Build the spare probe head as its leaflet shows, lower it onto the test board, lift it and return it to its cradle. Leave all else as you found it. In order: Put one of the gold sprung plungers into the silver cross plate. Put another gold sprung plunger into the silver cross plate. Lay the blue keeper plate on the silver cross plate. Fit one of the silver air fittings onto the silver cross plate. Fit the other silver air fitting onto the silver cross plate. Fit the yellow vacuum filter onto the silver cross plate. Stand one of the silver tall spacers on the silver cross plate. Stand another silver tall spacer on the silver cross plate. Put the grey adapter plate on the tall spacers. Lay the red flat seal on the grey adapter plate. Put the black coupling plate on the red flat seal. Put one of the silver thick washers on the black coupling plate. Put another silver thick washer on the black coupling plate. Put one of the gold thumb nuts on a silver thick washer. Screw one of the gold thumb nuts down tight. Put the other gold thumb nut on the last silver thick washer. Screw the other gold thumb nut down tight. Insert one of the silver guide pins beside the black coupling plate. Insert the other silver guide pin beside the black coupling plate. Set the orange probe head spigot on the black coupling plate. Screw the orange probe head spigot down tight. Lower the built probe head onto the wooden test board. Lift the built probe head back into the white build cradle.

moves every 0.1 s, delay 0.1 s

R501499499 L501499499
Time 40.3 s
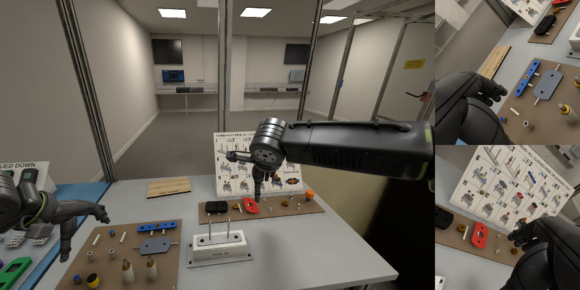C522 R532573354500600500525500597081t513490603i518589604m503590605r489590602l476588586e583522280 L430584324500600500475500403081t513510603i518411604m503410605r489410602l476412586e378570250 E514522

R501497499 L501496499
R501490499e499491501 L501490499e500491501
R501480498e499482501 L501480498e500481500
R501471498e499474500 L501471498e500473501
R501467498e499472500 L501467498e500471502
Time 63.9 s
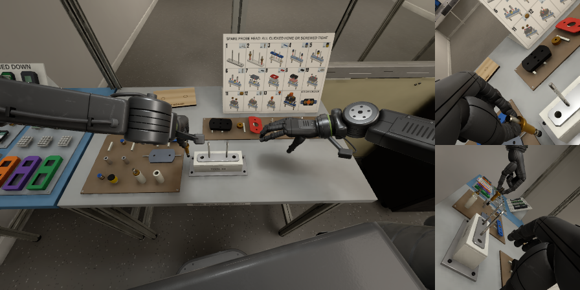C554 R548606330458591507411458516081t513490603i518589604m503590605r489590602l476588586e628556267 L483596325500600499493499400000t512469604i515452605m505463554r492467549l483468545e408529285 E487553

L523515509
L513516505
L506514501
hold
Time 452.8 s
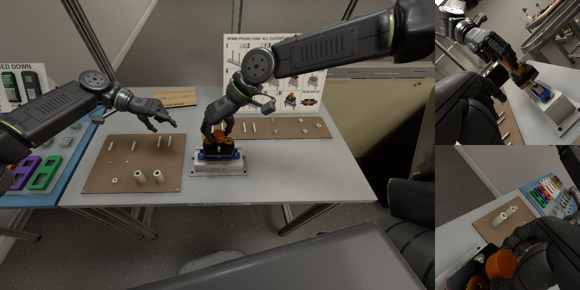C554 R505594329502600500401502486027t512520604i521560605m505559605r492534550l482533545e588520310 L463601343543590494411543512046t512501603i513421603m505464562r492467555l482468550e400564281 E487553

R500499497501548502500e482459482
R500499497500539501500t502519495i498489497r499501498e491482492
R499499497500535501500e504506502
R499500498500541500500e511527513
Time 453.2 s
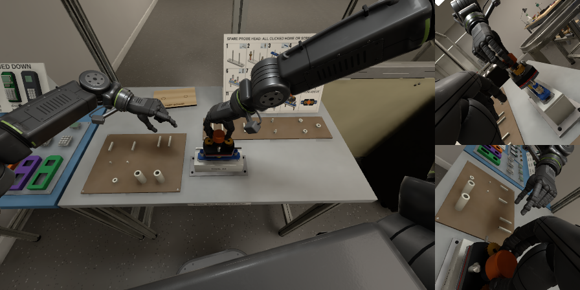C554 R505594329501600499408501539027t512520604i520559605m504558605r492534548l482534544e586508304 L463601343543590494411543512046t512501603i513421603m505464562r492467555l482468550e401565281 E487553

R499499499501553500500t504518495i499491498m501492498r500501499l500501499e507541523
R500499500501565500500
R500499501502572500500r500501499
R499499500502574500500i498491498e434483517
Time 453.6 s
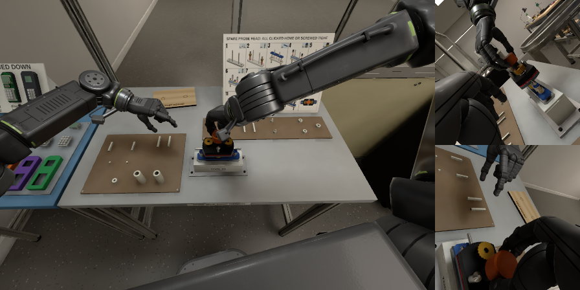C554 R504594328501600498445502583027t512519604i521559605m506559605r492535547l482535543e587517309 L463601343542590494410543512046t512501603i513421603m505464562r492467555l482468550e400565281 E487553

R498499498502574499500e414459502
R499499498501574498500e402447485
R500498499501575498500e409459481
R500498499501575498500e418472479
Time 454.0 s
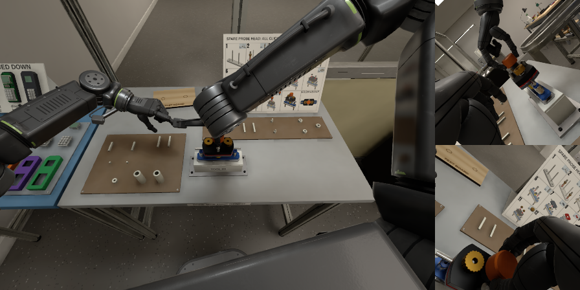C554 R504594328499600498523502597027t511519604i520559605m506558605r492536547l482535543e565508312 L463601343542590494410543512046t512501603i513421603m505464562r492467555l482468550e400564281 E487553

R500499499501575498500e428484480
R500499499501574498500t505517495m499492497r500501500e436492481
R500498499501574499500
R500498498500568499500e465508496
